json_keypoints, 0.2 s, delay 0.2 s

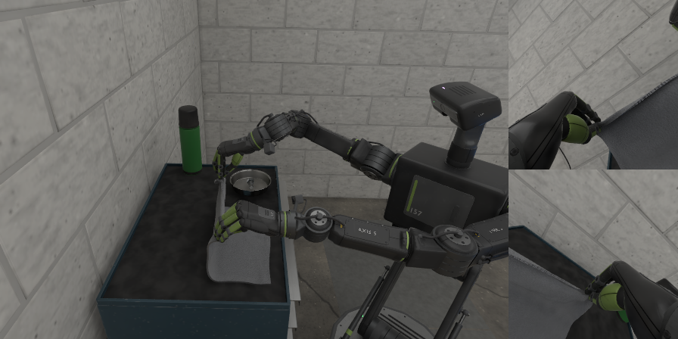R 487 -503 153, 23 -23 -95, 67 -67 32, 0, tips 11 46 124, 23 51 126, 7 53 127, -13 47 122, -28 49 109. L 655 -303 156, 56 -57 -60, -43 42 -80, 0, tips 16 -40 125, 22 -55 127, 1 -50 127, -13 -47 122, -28 -49 109. Camera 1040 188 673, -61 -62 -49, -72 70 2
{"right": {"points": [459.5, -476.3, 267.1, 479.9, -496.8, 150.2, 493.4, -510.1, 156.6], "thumb": [10.6, 45.5, 123.7], "index": [22.6, 50.7, 125.8], "middle": [6.5, 53.0, 127.1], "ring": [-12.7, 47.4, 121.9], "little": [-27.8, 49.1, 109.5]}, "left": {"points": [587.9, -235.0, 227.9, 651.0, -298.9, 147.7, 659.7, -307.3, 163.7], "thumb": [15.6, -39.9, 124.7], "index": [21.8, -54.9, 126.7], "middle": [1.3, -50.0, 127.3], "ring": [-12.8, -47.0, 121.9], "little": [-28.0, -49.1, 109.1]}}

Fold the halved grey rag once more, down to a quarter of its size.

{"right": {"points": [424.2, -442.9, 224.7, 449.9, -468.2, 109.8, 463.1, -481.2, 117.4], "thumb": [20.0, 78.6, 105.1], "index": [18.5, 29.5, 116.0], "middle": [4.8, 40.3, 120.4]}, "left": {"points": [576.9, -223.2, 202.5, 629.4, -275.3, 107.5, 640.0, -285.5, 121.0], "thumb": [19.9, -75.6, 105.6], "index": [19.0, -31.5, 115.8], "middle": [5.4, -36.5, 119.9], "little": [-27.9, -49.0, 109.1]}}
